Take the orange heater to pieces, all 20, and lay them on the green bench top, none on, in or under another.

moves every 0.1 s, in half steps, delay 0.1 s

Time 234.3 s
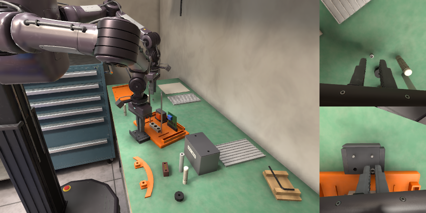C527 R480620428500600500421500561008e475515363 L491611511500600500465500406024e434505543

R498498497500384500500
R499498498500382500500
R499498498500382500500e502468526
R499498498499382498500
R499498498499392498510
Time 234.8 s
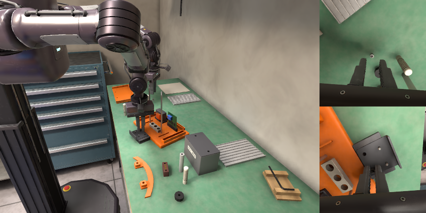C527 R479620428499600500411500455008e476505369 L491611511500600500465500406024e434505543

R499498498500434500509
R499500498500476500500
hold
hold
hold
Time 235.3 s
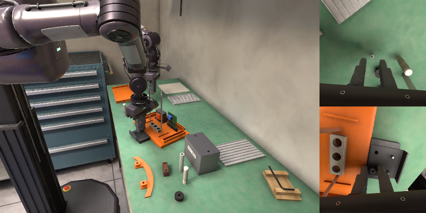C527 R480620428500600499436499423017e476504370 L491611511500600500465500406024e434505543

hold
hold
R499498498500550500500e500510497
R499498498500600500500
R498498497502616499500
R498500497500618500500e500532480
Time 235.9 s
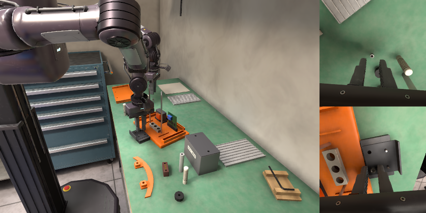C527 R480619428500600500404500472017e476508367 L491611512500600500465500406024e434505543

R498500497500618500500
R499498498500616500500
R497500500500618500500e497532490
R497500500500618500500
R497498500500616500500e497528492
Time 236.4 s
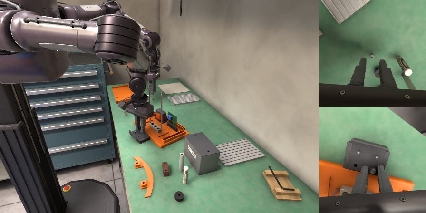C527 R479620428500600500433500574017e475517362 L491611511500600500465500406024e434505543

R499498498500610500483
R499500498500568500500
hold
R499498498500504500500
hold
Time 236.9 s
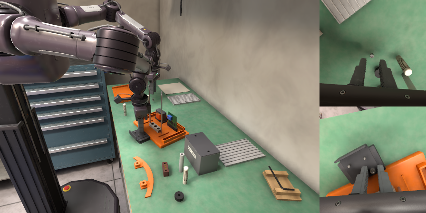C527 R480620428499600500480500598010e474521361 L491611511500600500465500406024e434505543

hold
R497498500500490500500
R497498500500450500500e503486508
R497498500502406499500
R497498500502386499500e505468514
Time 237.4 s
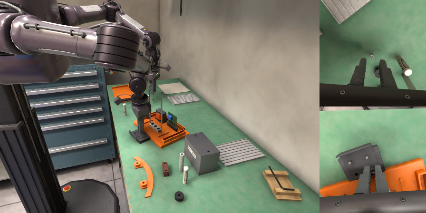C527 R480620428500600500445500584008e475518362 L491611511500600500465500406024e434505543

R497498500500382500500
R499498498500382500500
R499498498500384500500e503470518
R499498498500384500500
R499498498500382500500e502468526
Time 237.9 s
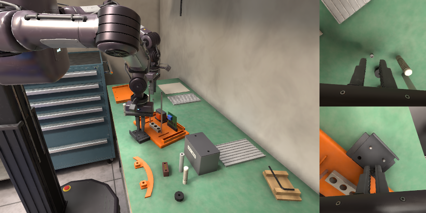C527 R480620428499600500401499488008e476509366 L491611511500600500465500406024e434505543

R499498498500382500500
R499498498502392499510
R499498498502432499509
R499498498500476500500
hold
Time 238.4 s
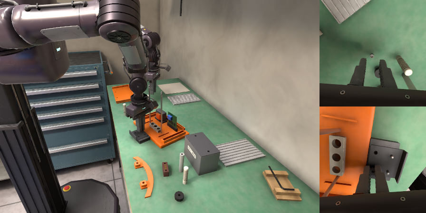C527 R480620428500600500436500423011e476504370 L491611512500600500465500406024e434505543

hold
hold
R497500500500508500500
R497500500500550500500e501510494
R499498498499594498500
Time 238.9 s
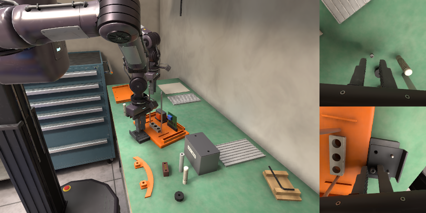C527 R479620428500600500425500434017e476505369 L491611512500600500465500406024e434505543

R498498497499614498500
R498500497500618500500e500532480
R498500497500618500500
R499500498500616500500
R497500500500618500500e498528487
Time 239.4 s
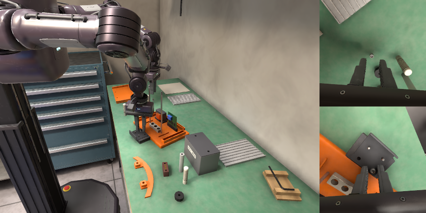C527 R479620428500600500407500538017e476514364 L491611511500600500465500406024e434505543

R499498498500618500500
R499498498500616500500
R499498498500608500483e496526491
R498500497500568500500
R499500498500524500500
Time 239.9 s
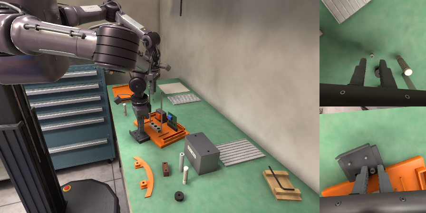C527 R480619428500600500478500597017e475520361 L491611511500600500465500406024e434505543

R497500500500504500500
hold
hold
R497498500500492500500
R497498500500450500500
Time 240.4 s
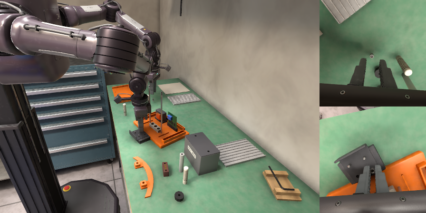C527 R480620428500600500477500597008e475520361 L491611511500600500465500406024e434505543

R497498500500404500500e504478509
R497498500500386500500
R497498500500384500500e505468516
R497498500500382500500
R497498500500382500500e504468515
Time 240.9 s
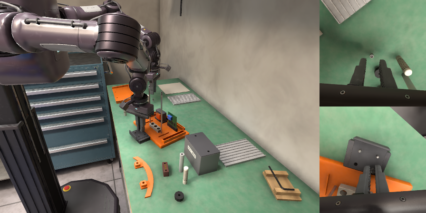C527 R480620428500600499405500531008e476513365 L491612511500600500465500406024e434505543

R497498500500384500500
R497498500500382500500e501470519
R499498498501382502500
R499498498500392500510e500468520
R499498498500434500509
